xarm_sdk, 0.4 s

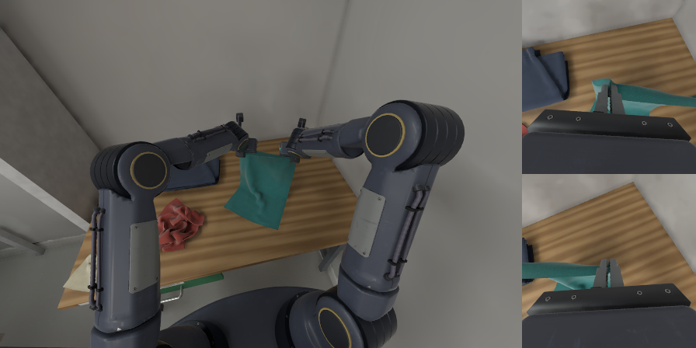R 602 -271 1060, 59 -21 -78, -34 -94 0, 4. L 670 -86 1062, 59 -21 -78, -34 -94 0, 4. Base. Head -12 48. Camera 51 -18 1602, 65 -14 -74, -21 -98 0
right.set_servo_cartesian([602.4, -270.6, 1060.4, -179.8, -39.0, -19.8])
right.set_gripper_position(33)
left.set_servo_cartesian([670.2, -85.6, 1062.4, -179.8, -38.9, -20.1])
left.set_gripper_position(30)
base.move(0.0, 0.0, 0.0)
head.move(-12.0, 48.0)

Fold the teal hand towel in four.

right.set_servo_cartesian([620.6, -277.1, 1022.2, -180.1, -36.1, -20.0])
right.set_gripper_position(48)
left.set_servo_cartesian([689.9, -91.4, 1023.6, -179.8, -36.1, -20.0])
left.set_gripper_position(21)
head.move(-12.1, 48.1)
